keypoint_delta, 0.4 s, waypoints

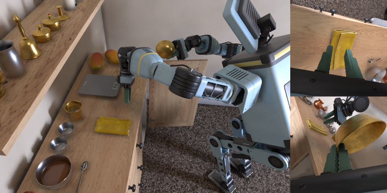R 122 712 1019, -74 2 -67, -34 -87 36, 4. L -84 766 752, -4 90 -42, -12 -43 -90, 26. Camera 1687, 0 71 71, 100 0 0

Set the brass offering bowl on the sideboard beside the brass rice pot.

R505495503505533504508538492 L521486503510510515509504518
